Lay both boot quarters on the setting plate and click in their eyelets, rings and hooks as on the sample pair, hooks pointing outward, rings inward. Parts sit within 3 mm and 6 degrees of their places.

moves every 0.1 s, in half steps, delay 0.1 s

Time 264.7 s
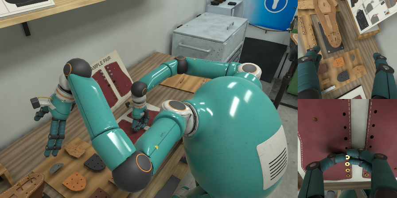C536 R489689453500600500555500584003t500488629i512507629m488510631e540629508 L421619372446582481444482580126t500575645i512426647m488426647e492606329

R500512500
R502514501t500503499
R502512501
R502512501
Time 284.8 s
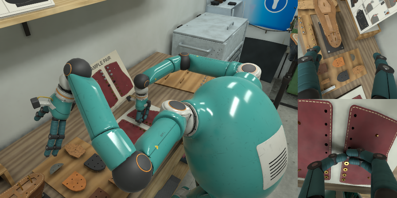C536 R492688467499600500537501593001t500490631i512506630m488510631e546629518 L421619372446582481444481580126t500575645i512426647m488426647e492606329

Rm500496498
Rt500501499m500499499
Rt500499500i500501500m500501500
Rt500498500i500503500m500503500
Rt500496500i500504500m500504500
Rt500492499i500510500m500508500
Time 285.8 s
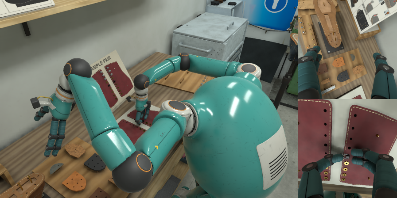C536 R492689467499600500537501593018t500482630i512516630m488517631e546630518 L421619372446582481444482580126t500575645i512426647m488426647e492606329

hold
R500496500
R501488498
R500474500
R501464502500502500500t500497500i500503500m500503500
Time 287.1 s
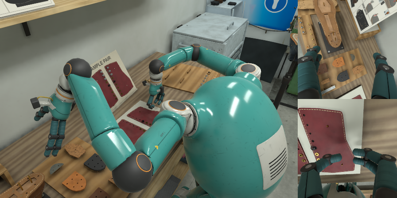C536 R511680489499600500558501581024t500479630i512520631m488520631e563625538 L421619372446582481444481581126t500575645i512426647m488426647e492606329

R579502595501528498500
R579500595501530498500e613490549
R583500597501530498500e619486541
R583500597501528498500
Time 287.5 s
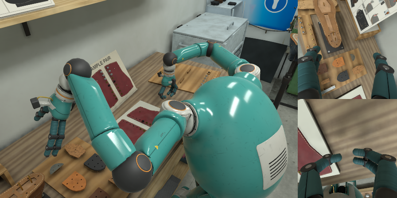C536 R528680510499600500575501566024t500479630i512520631m488520631e588625551 L421619372446582481444481581126t500575645i512426647m488426647e492606329

R583500597501528498500
R582500598501530498500
R581500596500528500500
R580500598500528500500
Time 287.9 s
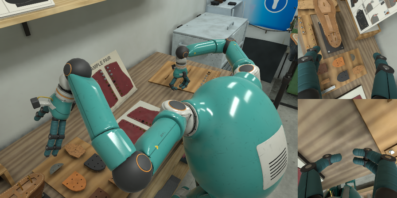C536 R549680534499600500589501546024t500479630i512520631m488520631e621622555 L421619372446582481444481581126t500575645i512426647m488426647e492606329

R578500597501530498500
R580500598501530498500e590476478
R583500597500528500500e582474474
R581500594502528501500e570480472
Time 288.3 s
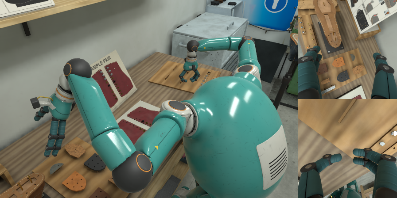C536 R564680553500600499596501528024t500479630i512520631m488520631e637619552 L421619372446582481444481581126t500575645i512426647m488426647e492607329

R579500594502530499500e557486475
R581500596501530498500e544486477
R578498597500528500500
R581498596500528500500
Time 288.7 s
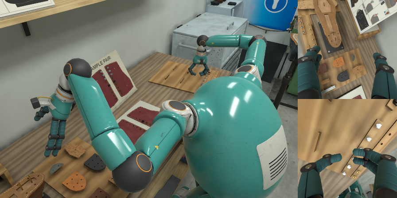C536 R582680573500600500600500506024t500479630i512520631m488520631e650615546 L421619372446582481444482581126t500575645i512426647m488426647e492606329

R583500597502530501500
R579504594502528499500
R570506583501524498500
R556510566501520498500
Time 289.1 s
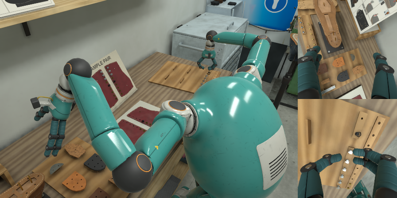C536 R601680595499600499599500483024t500479630i512520631m488520631e654615544 L421619372446582481444481581126t500575645i512426647m488426647e492607329

R537520546502514499500
R521528527502508501500
R509526513502504501500
R503520505
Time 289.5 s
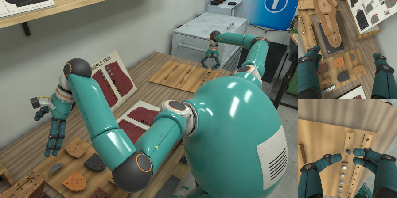C536 R607685602499600500597501476024t500479630i512520631m488520631e653617545 L421619372446582481444481580126t500575645i512426647m488426647e492607329

R500514500
R501508498
R500504500
hold
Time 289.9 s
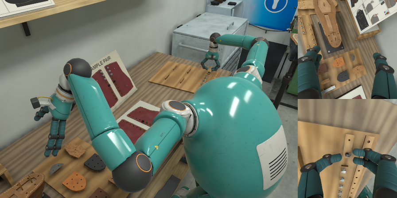C536 R607687603499600500597501476024t500479630i512520631m488520631e653618545 L421619372446582481444481580126t500575645i512426647m488426647e492607329

hold
hold
R499506498t500506500i500495500m500494500
R497512495
R499514498t500506500i500495500
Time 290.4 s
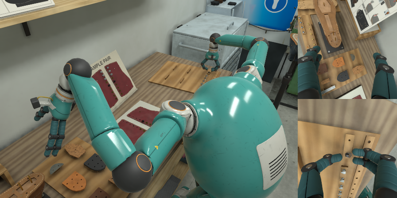C536 R607689602499600501597501476016t500483630i512517631m488516631e653618545 L421619372446582481444482581126t500575645i512426647m488426647e492607329

R500512500i500495500m500496500
R500510500t500498500i500499500m500499500
Rt500500499i500498499m500497499
R500502500t500502500i500499500m500499500
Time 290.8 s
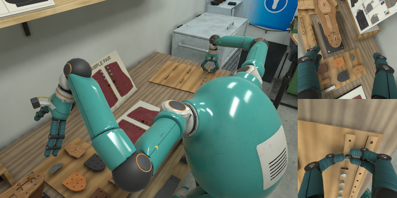C536 R606690602499600501597501476012t500484630i512513631m488513631e653619545 L421619372446582481444482581126t500575645i512426647m488426647e492607329

Rt500501499i500498499m500498499
Rt500502499i500498499m500498499
Rt500501500i500499500m500499500
Ri500500501m500500501
Rm500501501
Rm500501500
hold
Rt500504501i500496500m500495500
Rt500505500i500495500m500495500
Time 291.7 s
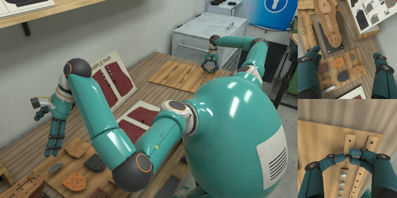C536 R606691602499600501597501476008t500487629i512512631m488512631e653619545 L421619372446582481444482580126t500575645i512426647m488426647e492607329

Rt500505500i500495500m500495500
Rt500500499i500495499m500499499
Rt500501498i500499499m500497498
R500502500t500502498
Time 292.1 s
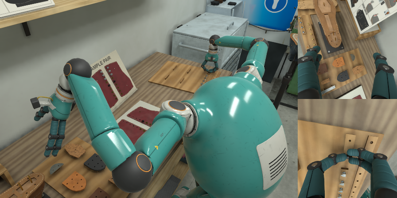C536 R606690602499600501597501476001t500490630i512507631m488510632e653619545 L421619372446582481444481580126t500575645i512426647m488426647e492607329

Rt500503498i500500499m500496498
R498498499
R498494499
R500488500
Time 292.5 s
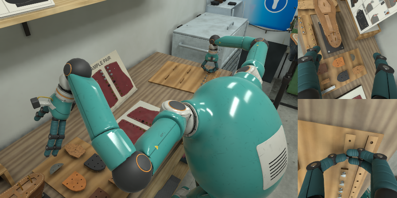C536 R606690602500600500597501476001t500489630i512506630m488509631e653619545 L421619372446582481444482581126t500575645i512426647m488426647e492607329

R500484500
R500484500
R500488500
R500492500
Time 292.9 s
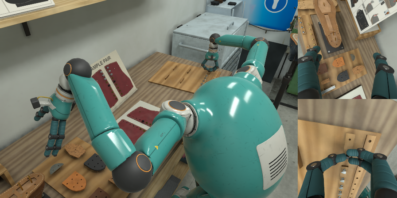C536 R606687602499600501597501476001t500489630i512506630m488509631e653618545 L421619372446582481444481580126t500575645i512426647m488426647e492607329

hold
hold
hold
R502484501
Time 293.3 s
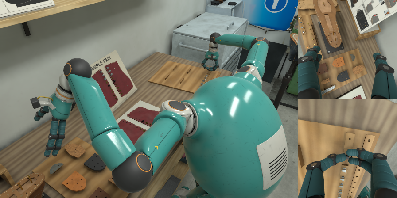C536 R606687602499600501597501476001t500489630i512506630m488509631e653618545 L421619372446582481444482580126t500575645i512426647m488426647e492607329

R500470500
R491468489500496500500
R477476472498492499500
R458484450500486500500
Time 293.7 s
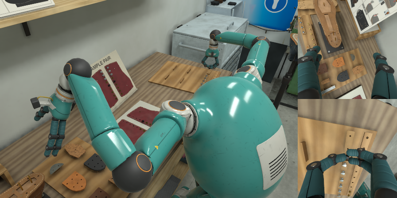C536 R605681600499600500598501478001t500489630i512506630m488509631e654617544 L421619372446582481444481580126t500575645i512426647m488426647e492607329

R441492429500480500500e504486495
R431498416500476500500e498490499
R423500407498474499500e490498505
R421502405498474499500e483500510
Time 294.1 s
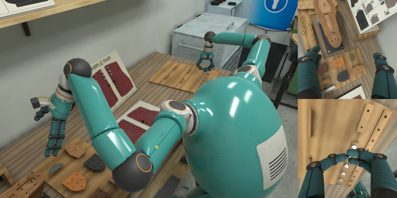C536 R592680584500600501600500493001t500489630i512506630m488509631e654614543 L421619372446582481444481580126t500575645i512426647m488426647e492606329

R421502405498474499500e475508516
R421500405498474501500e465510519
R422500403498474501500
R419500404500472500500
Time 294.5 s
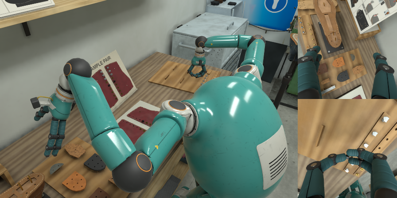C536 R574680563500600500599500513001t500489630i512506630m488509631e649615547 L421619372446582481444482580126t500575645i512426647m488426647e492606329

R417500403500472500500
R419500404498474499500
R419500404498474501500
R421500405499474502500e398516516
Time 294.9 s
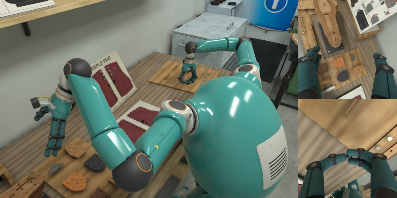C536 R555680540500600500593500535001t500489630i512506630m488509631e628621554 L421619372446582481444482580126t500575645i512426647m488426647e492606329

R422500403500472500500e391510510
R423500405500472500500e385510500
R421500406499474502500e386512492
R419502406498474499500e380512482
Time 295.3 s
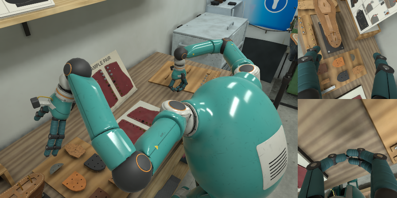C536 R540680521500600500585500552001t500489630i512506630m488509631e610623555 L421619372446582481444481580126t500575645i512426647m488426647e492606329

R421498406498474499500e378506469
R420498402499472502500
R420500402499472502500
R419500404499474502500
